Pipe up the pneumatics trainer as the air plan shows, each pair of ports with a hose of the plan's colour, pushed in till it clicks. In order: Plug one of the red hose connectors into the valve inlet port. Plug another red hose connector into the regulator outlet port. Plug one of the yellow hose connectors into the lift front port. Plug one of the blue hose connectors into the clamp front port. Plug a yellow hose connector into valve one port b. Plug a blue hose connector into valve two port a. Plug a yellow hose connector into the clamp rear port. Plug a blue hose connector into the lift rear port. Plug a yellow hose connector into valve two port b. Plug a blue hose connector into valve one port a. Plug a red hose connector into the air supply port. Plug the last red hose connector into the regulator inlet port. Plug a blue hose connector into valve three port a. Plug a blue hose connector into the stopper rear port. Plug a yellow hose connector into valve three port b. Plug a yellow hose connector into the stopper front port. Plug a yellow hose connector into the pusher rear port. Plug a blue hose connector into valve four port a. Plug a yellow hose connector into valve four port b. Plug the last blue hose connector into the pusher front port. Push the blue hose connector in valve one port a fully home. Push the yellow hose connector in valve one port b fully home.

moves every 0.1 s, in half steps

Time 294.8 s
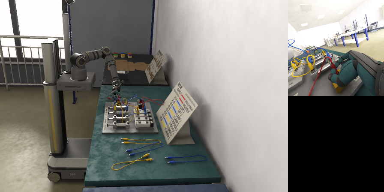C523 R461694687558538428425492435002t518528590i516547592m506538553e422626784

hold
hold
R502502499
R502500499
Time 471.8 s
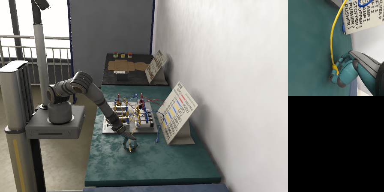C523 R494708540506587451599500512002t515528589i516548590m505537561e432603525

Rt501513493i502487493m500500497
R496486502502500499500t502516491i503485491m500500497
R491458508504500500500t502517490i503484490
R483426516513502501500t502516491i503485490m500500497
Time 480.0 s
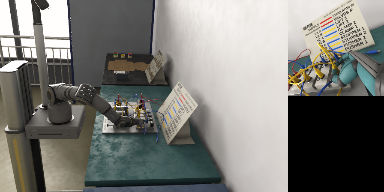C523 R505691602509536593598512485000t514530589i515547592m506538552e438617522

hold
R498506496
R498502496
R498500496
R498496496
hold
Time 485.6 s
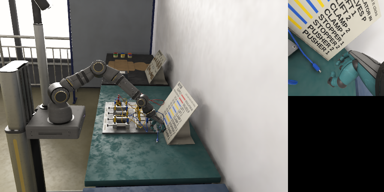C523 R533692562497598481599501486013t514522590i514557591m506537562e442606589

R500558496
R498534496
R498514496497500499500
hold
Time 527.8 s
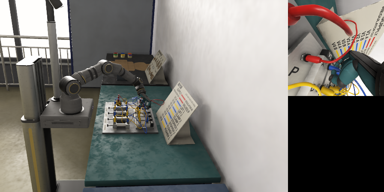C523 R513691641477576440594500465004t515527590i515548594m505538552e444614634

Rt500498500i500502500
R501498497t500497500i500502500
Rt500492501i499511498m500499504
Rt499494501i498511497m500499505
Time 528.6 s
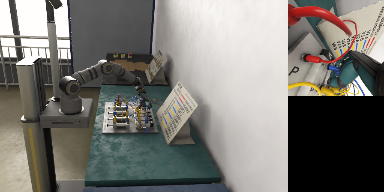C523 R513690641477576440594500465014t515521590i514558592m506536561e444614634

Rm499501507
Rm499501506
hold
hold
R500500496
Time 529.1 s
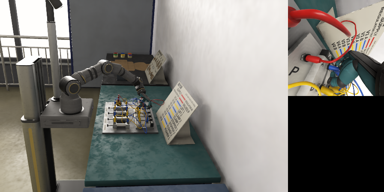C523 R513690641478576440594500465013t515521591i514558592m505536564e444614634

R503488503m500502503
R505472513
R509454522
R511438530
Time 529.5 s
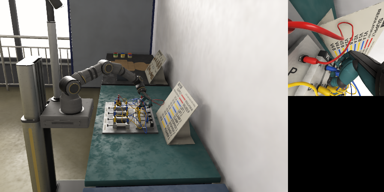C523 R513687642477576440594500465014t515521591i514558592m505537566e444614634

R511428532m500500499
R512424534m500500498
R512428528
R510440524m500500498
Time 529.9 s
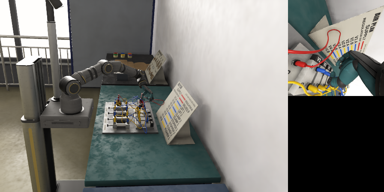C523 R515676648477577440594500465014t514521591i514558592m505537565e443614634

R506460515m500500498
R503478507
Rm500499499
hold
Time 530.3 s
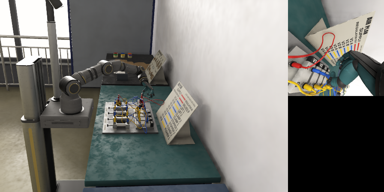C523 R516671650477577440594500465014t514521591i514558592m505537563e444616635

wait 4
R501498497
hold
hold
R501498497
hold
hold
R498498496502490499500t500497500i500503500
R494498496502480499500t499495500i499505500
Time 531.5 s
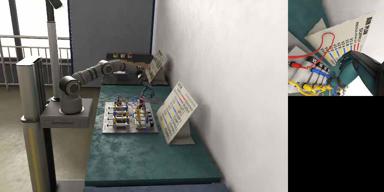C523 R516671650478576440594500465014t514521591i514558592m505536563e443615635

R485498495502466499500
R475502493502458499500
R466508491502454499500e448406481
R458512488504452500500
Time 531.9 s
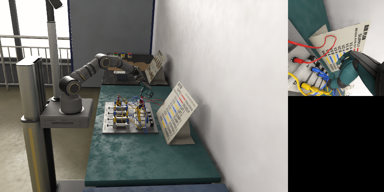C523 R514671649490577437599499484020t514517591i514563592m505536563e438602632

R452518484504450500500
R447522483504450500500
R447526483503450501500
R450530484503452501500
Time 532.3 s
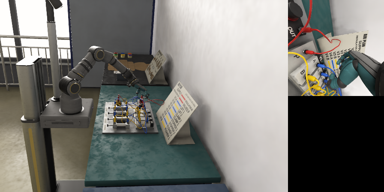C523 R507674647508578438599499511021t514516591i514563592m505536563e430590628

R455530486503454503500
R462530488502460504500
R470534487502472504500
R479538487501482502500
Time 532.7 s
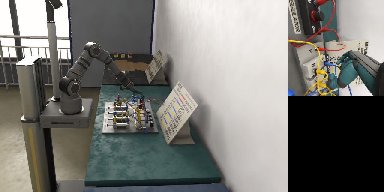C523 R501679646521579442594500533021t514516591i514563592m505536563e426585625

R489540485
R498538481
R506536478
R510534476
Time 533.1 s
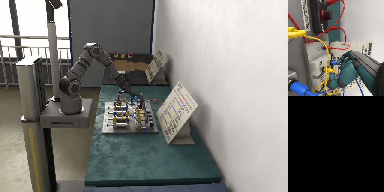C523 R500685643523579443593500536021t514516591i513563592m505536563e426587627

R510534476
R510532476
R507524482
hold
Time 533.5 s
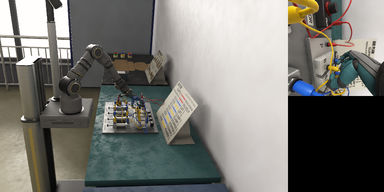C523 R501690640523579443593500536020t514516591i514563592m505536562e428589628

hold
hold
Rm501501502
hold
Rt500503500i500497500
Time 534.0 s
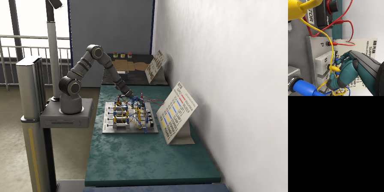C523 R502690640523579443593500536021t514516591i513563592m506537561e429589628

R501502497t501505500i501495500m500500502
R503500497i501495500
Ri501495500
Rt500502500i500495500
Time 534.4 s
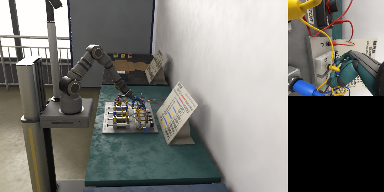C523 R502690640523579443593500537014t514521591i514557592m506537561e429589628

Ri500495500
Rt500502500i500495500
Rt500503500i500495500
Rt501504500i501495500
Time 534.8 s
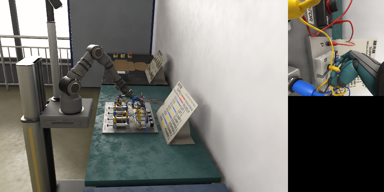C523 R502690640523579443593500536009t514523591i515551592m506536561e429589628

Rt501504500i501495500
Rt500504499i500495500
Rt500505499i500500499
Rt500505499i500501499
Rt501502498i501496498m499500501
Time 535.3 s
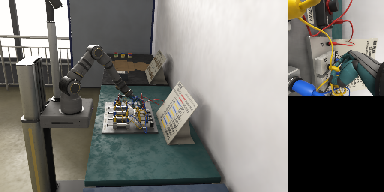C523 R502690640523579443593500536005t514525592i515549592m506536561e429589628

Rt501509495i502490495m500500499
Rt502516490i503483490m500500497
R501504497t503521487i504480486
R498506496m500500497
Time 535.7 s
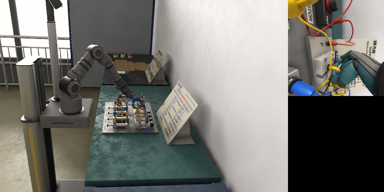C523 R502691640523579443593500536002t515527590i516547591m506537559e429589628

R498510496
R498514496
R499516498m500500497
R499518498i505480485
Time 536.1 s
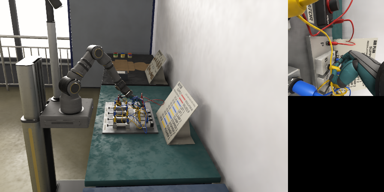C523 R502691639523579443593499536001t514528589i516546591m505538557e429590628

hold
hold
Rm500500498
R499516498
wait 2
R499512498
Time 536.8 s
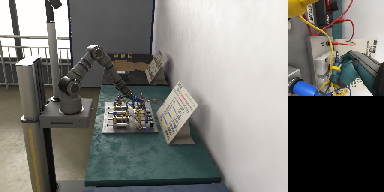C523 R502691639523579443593499536002t514528589i516546591m505539556e429590628

R499506498
R499502498
R499498498
R499494498
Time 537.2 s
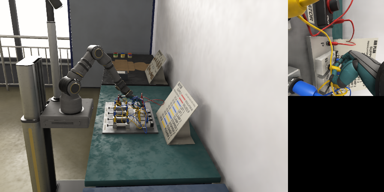C523 R502691639522579443593500536002t514528589i516546592m505539556e429590628

R499490498
R499490498
Rt503520489i505480485m500500498
hold
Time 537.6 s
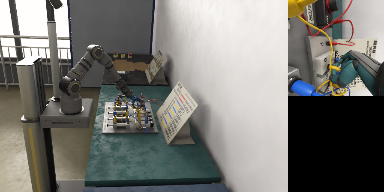C523 R502691639522579443593500536002t515528590i515546592m505538555e429589628

hold
Rt502521487i505479483m500500499
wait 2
R499498498
R499500498
hold
Re496502506
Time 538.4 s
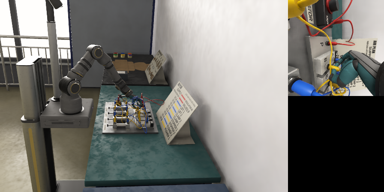C523 R502690639523579443593500536001t516529590i515546593m506538553e429589628

hold
Rt502519489i505480485
Rt501515492i504483489m500500499
Rt501511495i503487492
Rt500510496i502488493
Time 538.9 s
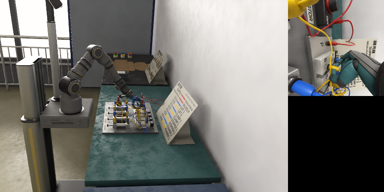C523 R502690640523579443593500536002t515528590i516546593m506538552e428589629

Rt500505498i501494495m500499502
Rt499496499i499506498m500499505
Rt498490501i498515499m500499507
Rt498490500i498516499
Rt499491501m500500507
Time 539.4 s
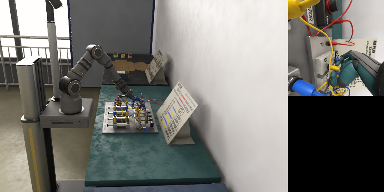C523 R502690640523579443593500536011t514523590i514555592m506537557e428589629

Ri500504500m499500507
Rt500498500m499500507
Ri500499500m499501506
hold
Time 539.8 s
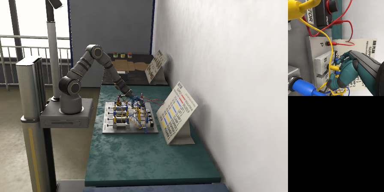C523 R501690640523579443593500536020t513516591i514563592m505536563e428589628

hold
hold
R499484507
R494464518
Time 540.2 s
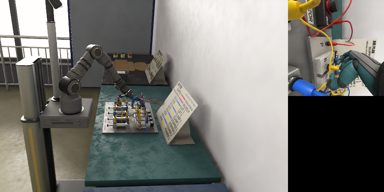C523 R501690640523579443593500536020t513516591i514562591m505536563e428589628

R493438529m501502502
R491418534m501501500
R488396538m500500497
R486380539m500499497
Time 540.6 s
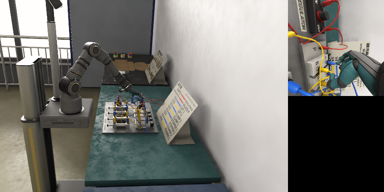C523 R500679645523579443593500536021t513516591i514562591m505538565e424584624

R484368539
R483364536
R483370531
R485382526
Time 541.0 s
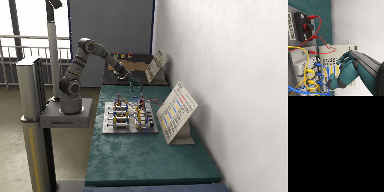C523 R497659651523579443593500537021t513516591i514562591m505537563e418577617

R487400521
R491420515
R493448509
hold
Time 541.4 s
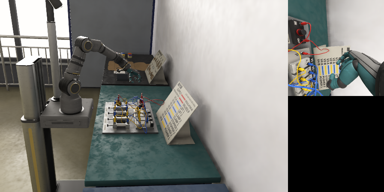C523 R496645654523579443593500537021t513516591i514562591m505537563e415575614

hold
R502496499
R502498499
hold
R496498495t500497500i500503500
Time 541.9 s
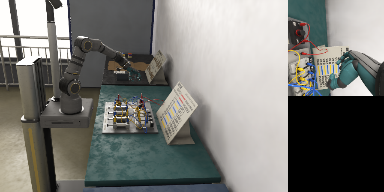C523 R495644654523579443593500536021t513516591i514562591m505537563e415575614

R477492482t499492501i499508501
R451486467t499487507i499514508
R421480447t499486511i499516513
R400476429t500484512i500515512
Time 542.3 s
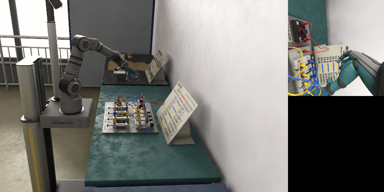C523 R490642651523579443593500537039t513505597i512576600m505537563e410572609

R392478415t503485506i501510505
R394482404t501491502i501506501
R403490400t499495499i500504499
R414496404
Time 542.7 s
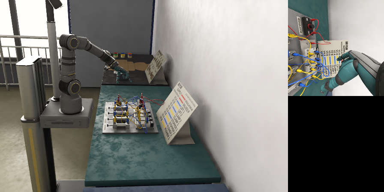C523 R473639637523579443593499537059t514491604i513588604m505537563e397569594

R430500417t499499500e440510410
R447500431t500499500
R468502455
R483500475
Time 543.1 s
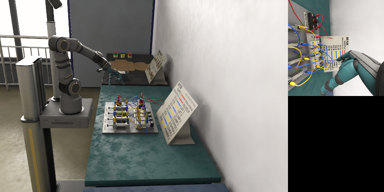C523 R464639626523579443593499537059t513489603i513586605m505537563e389570581

hold
R498500496
hold
hold
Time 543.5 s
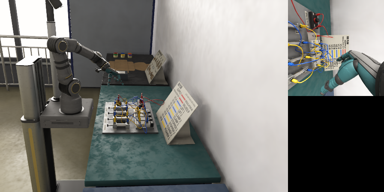C523 R463639625523579443593500537059t513489603i513586605m505537563e388571580

hold
hold
hold
hold
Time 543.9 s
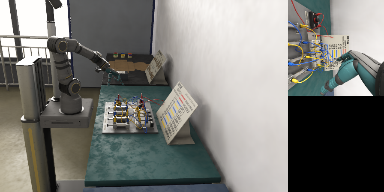C523 R463639625523579443593500536059t513489603i513586605m505537563e388571580

hold
hold
hold
hold
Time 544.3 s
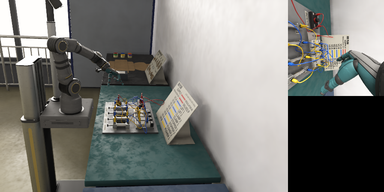C523 R463639625523579443593500536059t513489603i513586605m505537563e388571580

done
